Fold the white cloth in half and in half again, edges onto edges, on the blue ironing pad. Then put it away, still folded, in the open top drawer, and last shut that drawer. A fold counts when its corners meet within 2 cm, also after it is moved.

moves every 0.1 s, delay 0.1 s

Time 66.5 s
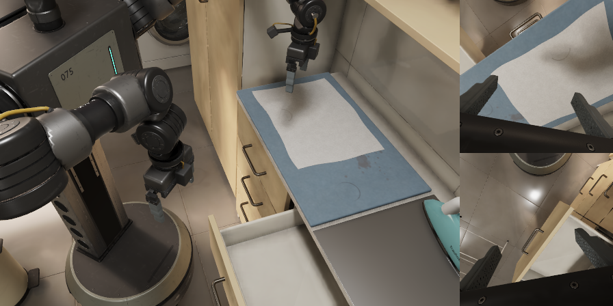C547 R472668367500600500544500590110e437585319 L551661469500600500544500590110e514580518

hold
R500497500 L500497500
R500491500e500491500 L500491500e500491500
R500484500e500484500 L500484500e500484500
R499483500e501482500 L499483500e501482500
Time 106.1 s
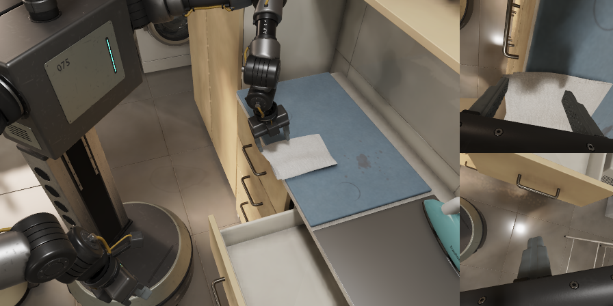C547 R459696325543590505568472433000e384613285 L537709449524597506592475531080e527604492

L501510503497500501500
L502504502
L503500501
L505498502
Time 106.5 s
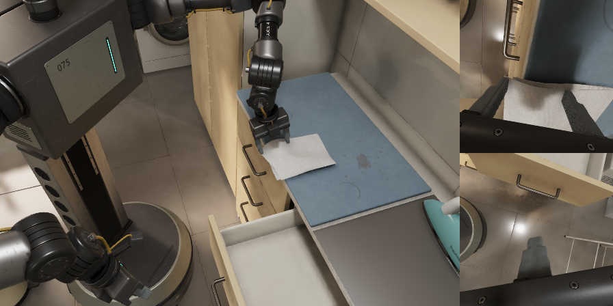C547 R459696325543590505568472433000e384613285 L538712450523597503592478532080e528610498

L506497502
L506497502
L505497502
L505496502
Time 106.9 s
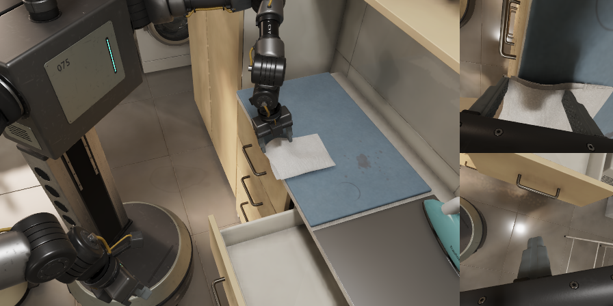C547 R459696325543590505568472433000e384613285 L540711451523597503592478532080e528609499

L505496502
L504497501
L502498501
L501494500501500499500
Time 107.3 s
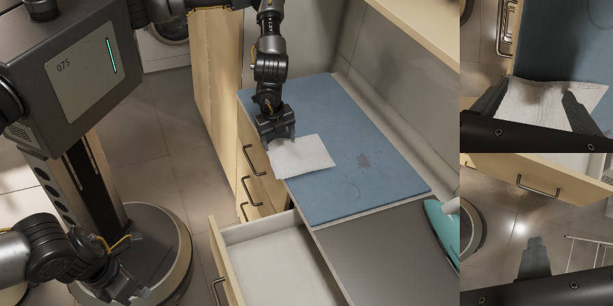C547 R459696325543590505568472433000e384613285 L542710452523597503592478532080e528609500

L500489499503500497500
L498485496505499496500
L496484494508499495500
L492488489509499494500e495483456
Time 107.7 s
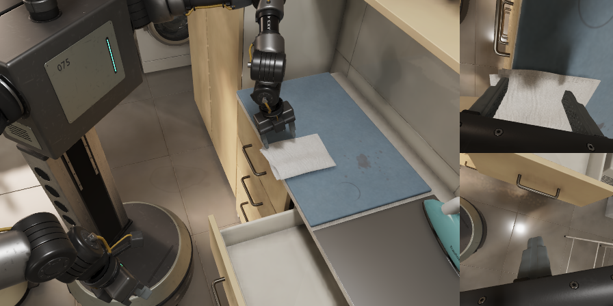C547 R459696325543590505568472433000e384613285 L541705451526596508591472531080e528606497

L489492485510499494500
L488495484510499495500
L489496484509499496500e490495453
L490498487507499496500e488493457
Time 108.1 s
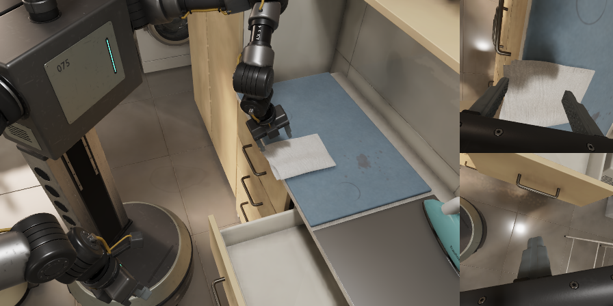C547 R459696324543590505568472433000e384613285 L537702445533592520588462528080e525601479

L493498490505499497500e489492467
L495499495503499498500
hold
hold
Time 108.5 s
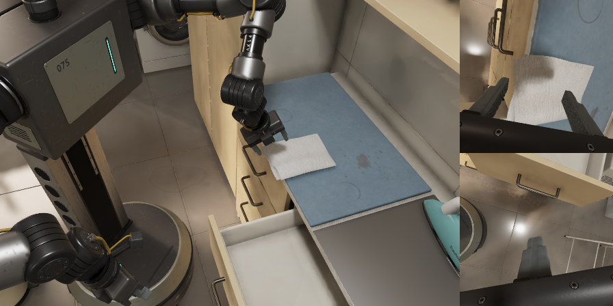C547 R459696324543590505568472433000e384613285 L535702441537589526586457527080e522599466

hold
hold
L499504503497501503500
L498507507494501505500
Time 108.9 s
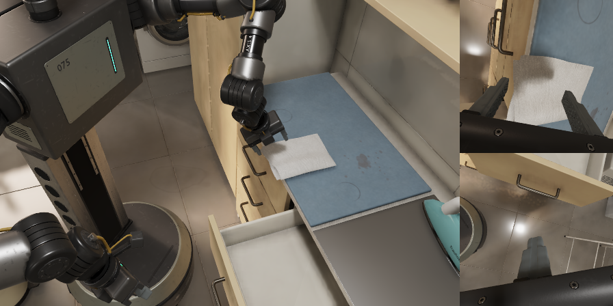C547 R459696325543590505569472433000e384613285 L535702442536589526586457527080e521599465

L497510511492501507500
L497512512490501507500
L498515510491501507500
L499516508492501507500e508516535
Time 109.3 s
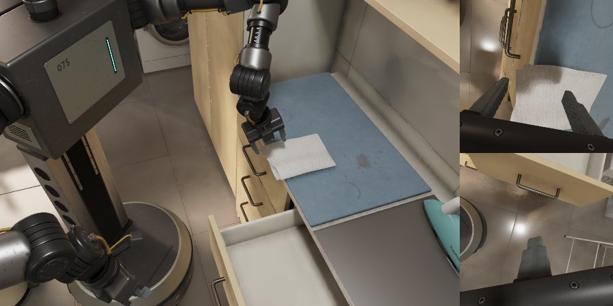C547 R459696325543590505569472433000e384613285 L534706446528595515590468529080e525601477

L501516505494501506500e507521531
L503514505495500504500e505519526
L506510504497500502500
L507505504
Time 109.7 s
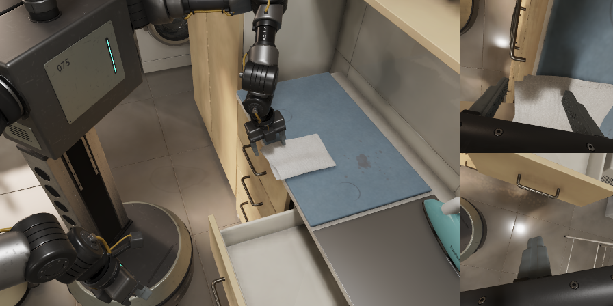C547 R459696325543590505568472433000e384613285 L534712448522597508592477531080e528608490

L506501503
L505500503
L506500503
L506500504
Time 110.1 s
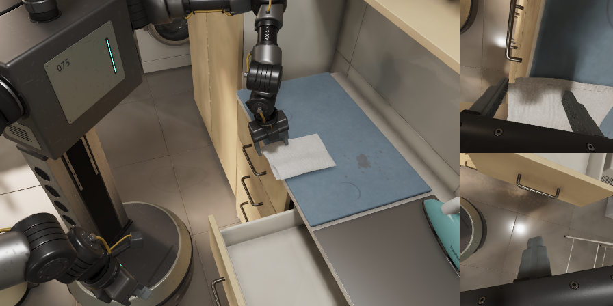C547 R459696324543590505568472433000e384613285 L536713449521597507592478531080e528609492

L505500504
L504500504
L503500503
L503499503e500503505
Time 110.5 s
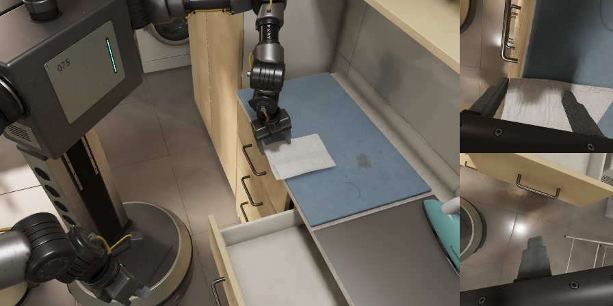C547 R459696325543590505568472433000e384613285 L539713451521597507592478531080e528609494

Le500503504
L501500501
hold
hold
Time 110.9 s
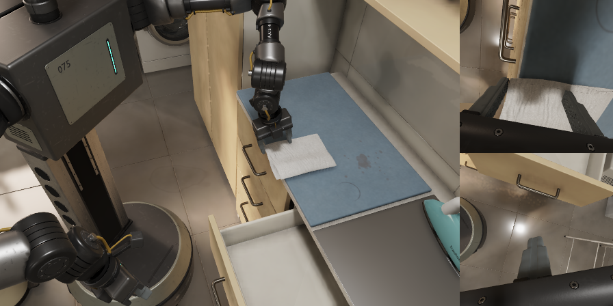C547 R459696325543590505568472433000e384613285 L539713451521597507592478531080e528610495

L496500497502500497500
L493499494505499494500
L492500490508499491500
L493501488509499490500
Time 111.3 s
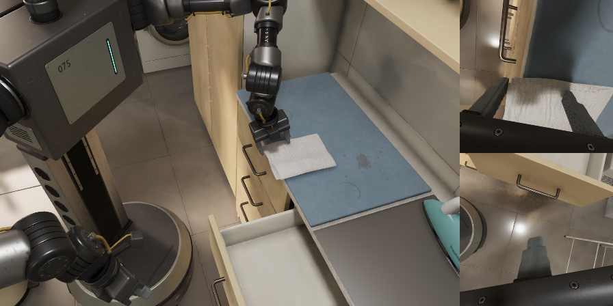C547 R459696325543590505568472433000e384613285 L538713450525596510591473531080e528610491

L497503487510499489500
L501504488510499490500e489506447
L503505490509499492500e488501454
L503504493507499494500e489502464
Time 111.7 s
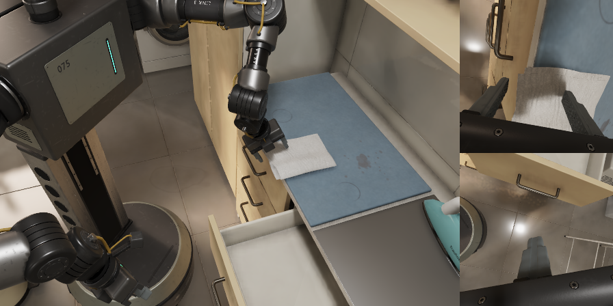C547 R459696324543590505568472433000e384613285 L537714445539589524585455527080e525612472

L501502496504500496500e493500480
hold
hold
L500500500
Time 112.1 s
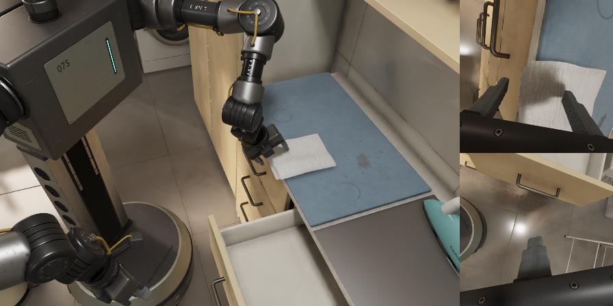C547 R459696324543590505568472433000e384613285 L538715443543586529583450525080e522612462

hold
L505500501
L513500504
L516499506
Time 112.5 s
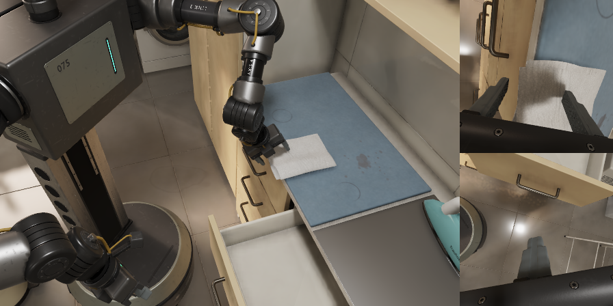C547 R459696324543590505568472433000e384613285 L539715444543586529583450524080e522612462

L512496505
L506491502
L502485500
L500483500
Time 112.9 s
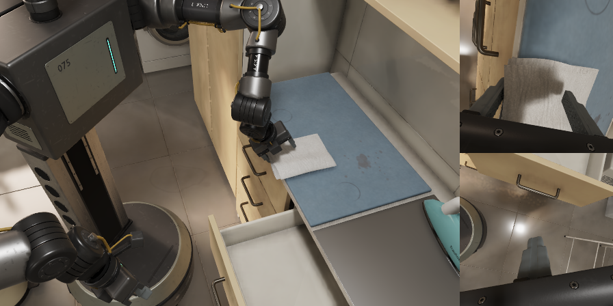C547 R459696325543590505568472433000e384613285 L543713445543586528583450525080e523611465

L499485500
L500489501500500500460
L501491501500500500460
L500492500500500500460
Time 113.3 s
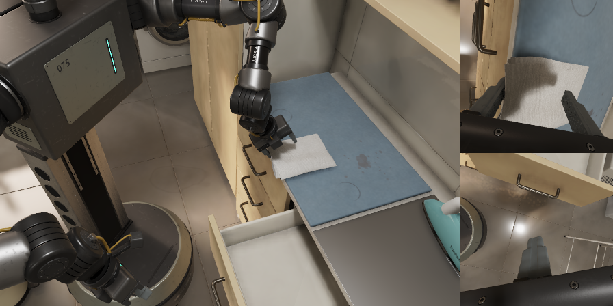C547 R459696324543590505568472433000e384613285 L543708445543586528583450524080e523606467

L499493500500500500460
L500494500500500500460
L500494500500500500464
L500495500
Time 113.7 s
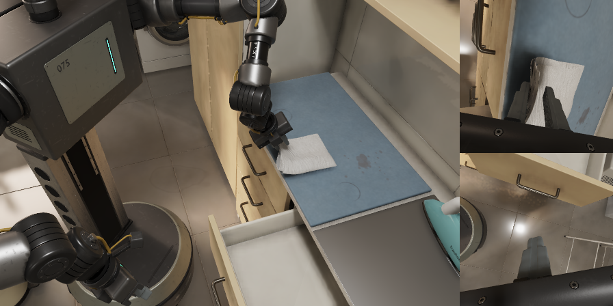C547 R459696324543590505568472433000e384613285 L543704445543586528583450524015e523604468

L500496500
L500497500
L500497500
L500492500499500501500
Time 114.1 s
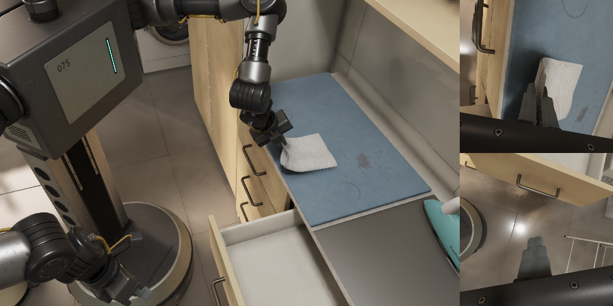C547 R459696325543590505568472433000e384613285 L543703445543586528583450524004e523603468

L501484501498500503500
L503473501496501505500e500475520
L504464500495501507500e499467527
L505457498494503508500
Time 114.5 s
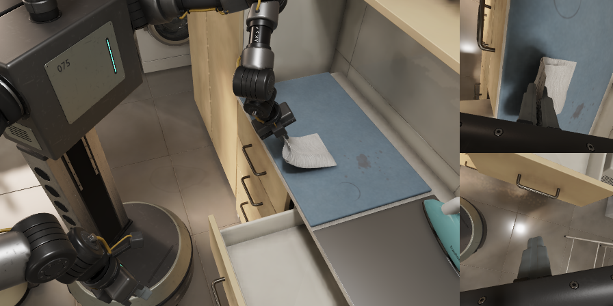C547 R459696324543590505569472433000e384613285 L544695445539589525586455525004e523598472

L505452495494506508500
L506449491494510507500
L506449488495512506500
L506451487495513505500
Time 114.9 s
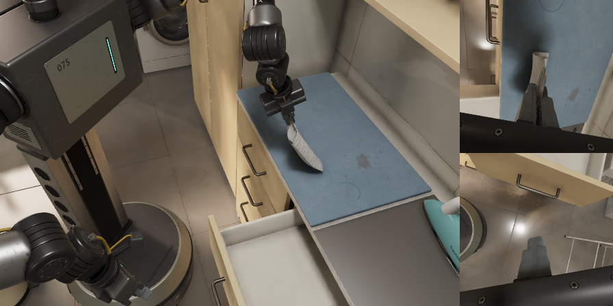C547 R459696325543590505569472433000e384613285 L546676443531594514592466520004e521584485

L506453487495514504500e489474517
L505459488496513503500e489477513
L504467491497510502500e491482508
L502478493498507502500
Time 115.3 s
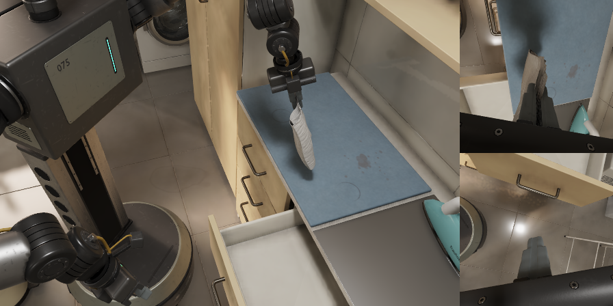C547 R459696325543590505568472433000e384613285 L548660438528596504596472506004e517574492

L501489497499503501500
hold
hold
hold
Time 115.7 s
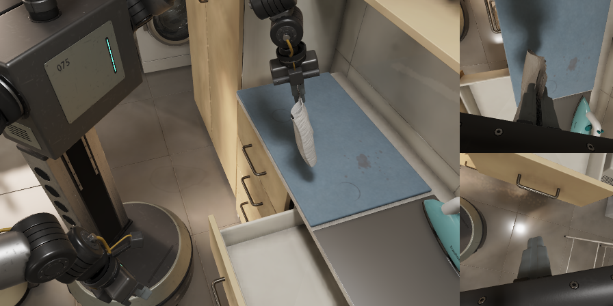C547 R459696324543590505568472433000e384613285 L548654436527596500596473501004e516571493

hold
hold
hold
hold
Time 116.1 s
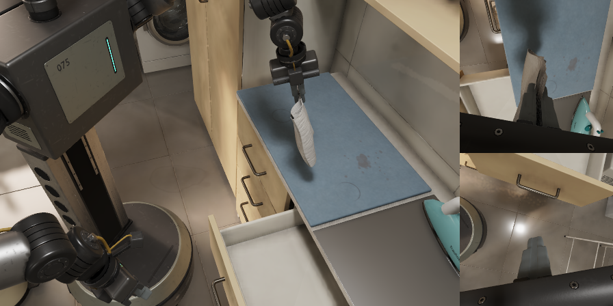C547 R459696325543590505568472433000e384613285 L548654436527596501596473501004e516571493

hold
L500500500
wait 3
L499500489499504499500
L497501476498509499500
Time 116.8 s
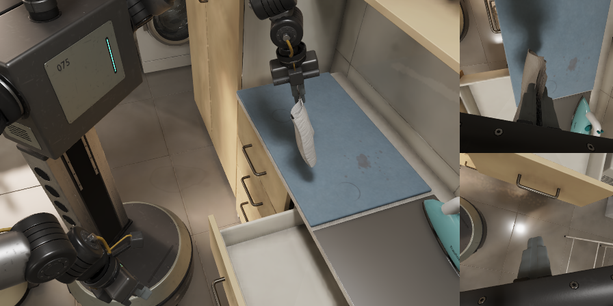C547 R459696325543590505568472433000e384613285 L549654436527596501596473501004e516571493

L495501463496514498500
L494501455496516497500
L494501450495518496500e498502476
L494502448495519495500
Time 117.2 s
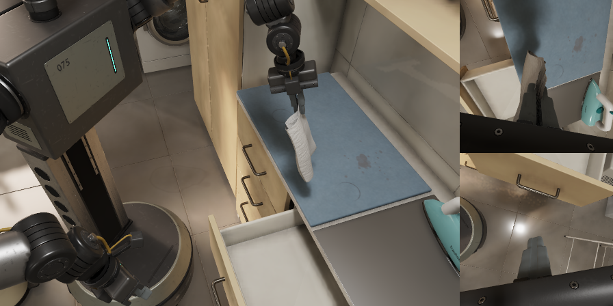C547 R459696325543590505568472433000e384613285 L547655424529595492595470487004e516573487

L494502447495519494500
L493501447495519494500
L493501447495519493500
L493501447495518493500e495506471
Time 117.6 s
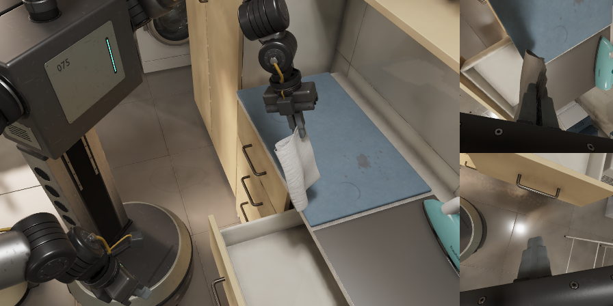C547 R459696325543590505568472433000e384613285 L545656402532592479586462465004e515574476

L494501446496518492500e493506470
L494502447496518491500e492507470
L494502446496518490500
L495502447495517490500
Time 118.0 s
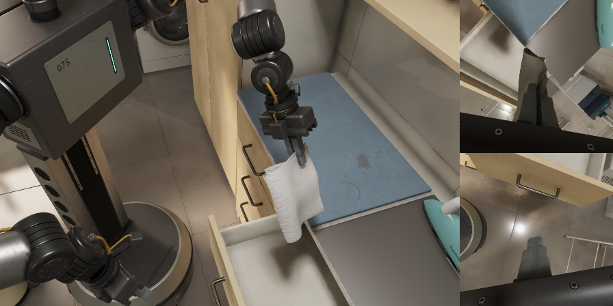C547 R459696325543590505568472433000e384613285 L542656381534587466570452448004e513577463

L498505448495516489500
L502509449494516488500
L506513449493515487500e495523473
L510515449491514487500e496527474
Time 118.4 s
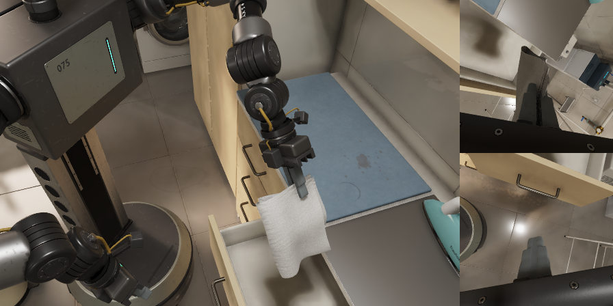C547 R459696324543590505568472433000e384613285 L541659360537580452549440437004e510583452

L513519450491512486500
L515523452490512486500
L515530457491510486500e499554479
L514538464492508488500e499562483
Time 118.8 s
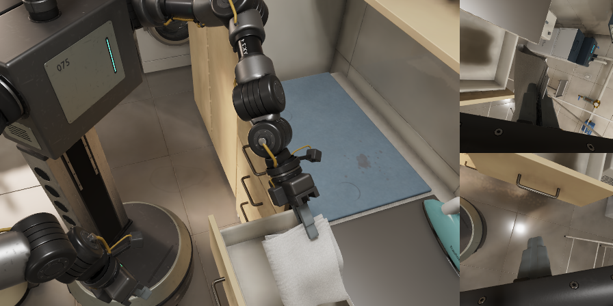C547 R459696324543590505568472433000e384613285 L545666340540567437525426438004e508596441

L510547475494505491500e497563486
L507553486496503494500e494559490
L502558495e492555493
L500559502500500499500e491552497
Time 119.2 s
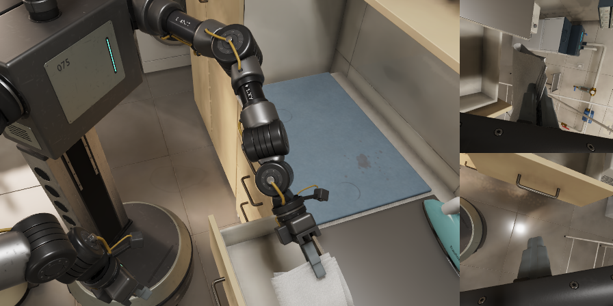C547 R459696324543590505568472433000e384613285 L550683328542556429510419442004e506620434

L497558511502499501500e494544503
L494555520504499502500e500535508
L491548532507499502500e509518516
L487541541510499503500
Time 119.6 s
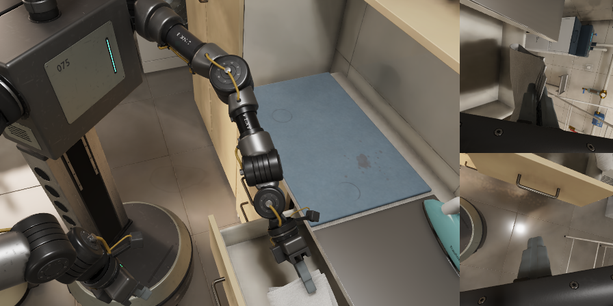C547 R459696324543590505568472433000e384613285 L549706331542558430511420441004e504638435

L485536548512499505500
L483535550513499505500
L483534550515499506500
L483534550516499506500
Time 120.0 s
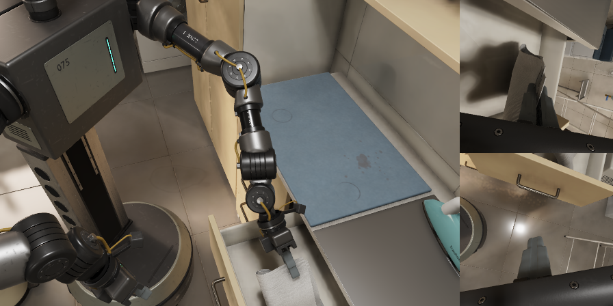C547 R459696325543590505568472433000e384613285 L544720346540568439515429431004e510639444

L484535549515498506500
L484537547514498505500e504506509
L487535540512499504500e501508505
L489530533510499503500
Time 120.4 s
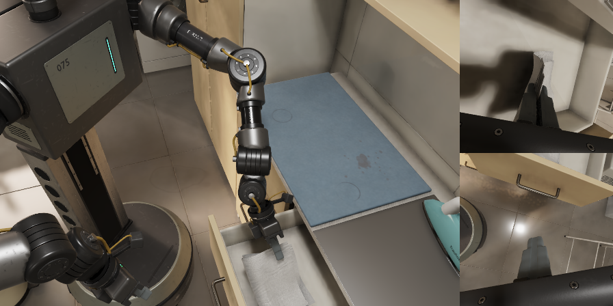C547 R459696324543590505568472433000e384613285 L536736368535583456522447418004e514641450

L492524525507499503500
L494518518505499502500
L497510510503500501500
hold
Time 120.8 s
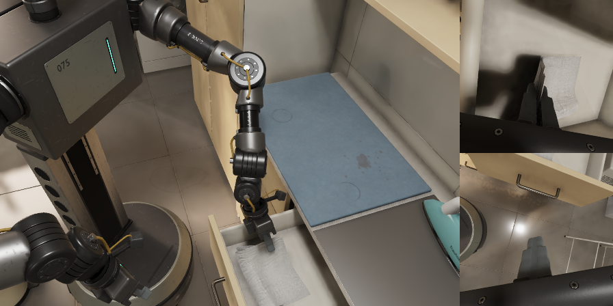C547 R459696324543590505568472433000e384613285 L533745378533588465524456414004e514645451

hold
hold
L500499500500500500529
hold
hold
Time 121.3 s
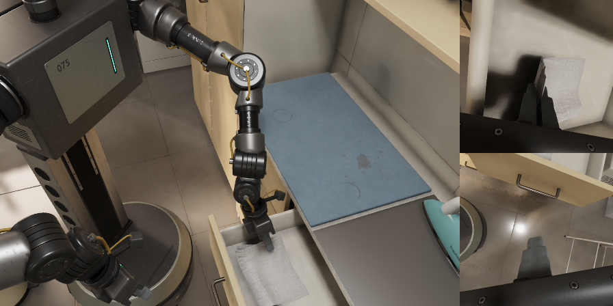C547 R459696324543590505568472433000e384613285 L532747380532588466525458413004e513645451

hold
L500500500
hold
L499497501
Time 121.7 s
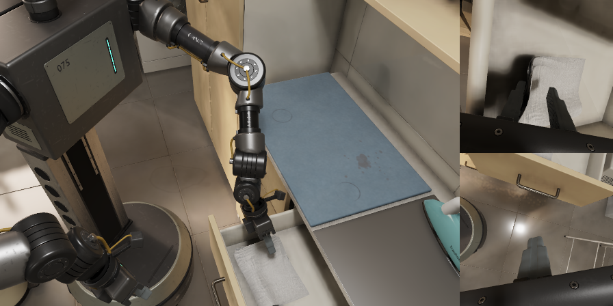C547 R459696324543590505568472433000e384613285 L532746380532588466525458413033e514645451

L496490504
L494481507
L490472510
L487465514e513472513
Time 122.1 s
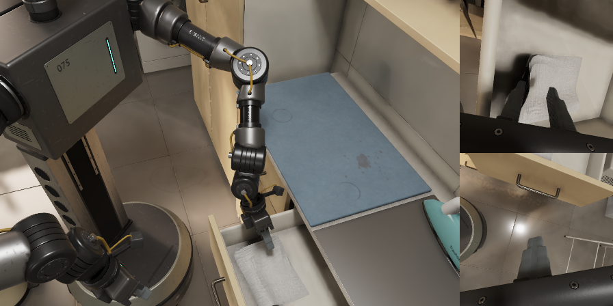C547 R459696324543590505569472433000e384613285 L531742381532588466525458413033e515642453

L485457517e513464513
L486452520501500501500
L488451522502500501500
L491450525503499502500
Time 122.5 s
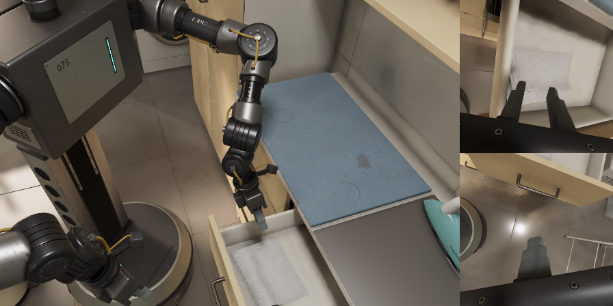C547 R459696324543590505568472433000e384613285 L526727387532588466525458413033e521629459

L495450526504499502500
L498451528506499502500e504455516
L501453529507500503500e502455517
R504500502500502501540 L503452530507499503500e501456521
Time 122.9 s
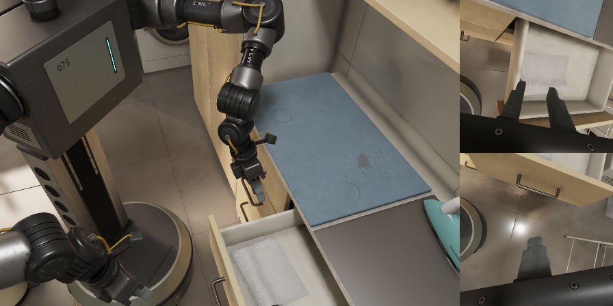C547 R459696325543590505569472433000e384613285 L523705399531591472526464411033e524613466

R512499506501504503540 L504452531507499503500e499458523
R522499512503507505540 L505453531507499503500e497459524
R530499516504510507540 L506453531507499504500e495460525
R535499518504512508540 L505452531507499504500
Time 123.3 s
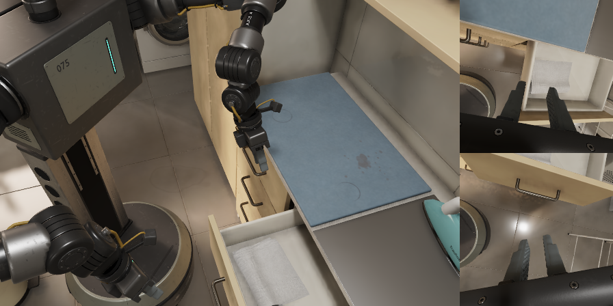C547 R465696327539592505565477428029e392611286 L525686411527594480528472408033e524596475

R537499519503512509540 L504453531507500504500
R538499520503513509530 L504453530507500503500e487459523
R538499520503514509500 L505452531508499503500e482454521
R536499518502513508500 L504454529507499503500e482460520
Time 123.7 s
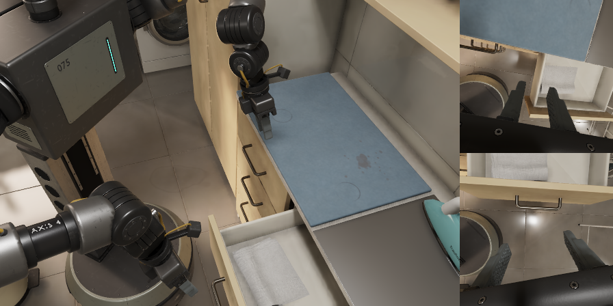C547 R480696335528596504553488416080e415607293 L526667423523597489529482406033e520581486

R530499515502511507500 L503461524506499503500e484470518
R524499513501508505500 L502470519505500503500e484473512
R517500509501506504500 L502479514e486478507
R511500505 L501486508502499501500
